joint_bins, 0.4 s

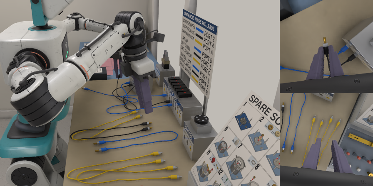R joints 117 74 -88 114 103 -102 27, 404 -349 1102, 19 5 -98, 25 -97 0, 27. L joints 93 75 -96 122 81 -92 122, 380 369 922, 5 16 -99, 96 -27 0, 12. Torso joints 364. Base. Camera 270 -1067 1497, 14 89 -43, 99 -15 1

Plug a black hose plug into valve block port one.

128 128 128 128 128 128 128 54 133 90 124 127 130 132 108 1 128 128 128 128
